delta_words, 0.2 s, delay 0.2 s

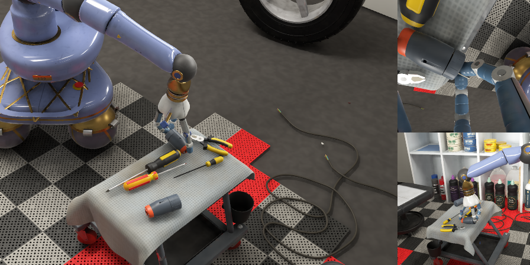R -17 969 1097, -12 98 12, -68 -17 71, 56, tips 0 -95 140, 6 -1 141, -6 -1 141. Camera 1346, 5 66 75, 100 -8 0

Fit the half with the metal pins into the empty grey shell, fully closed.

R right 0 close 20t500530512i487498492m513498492
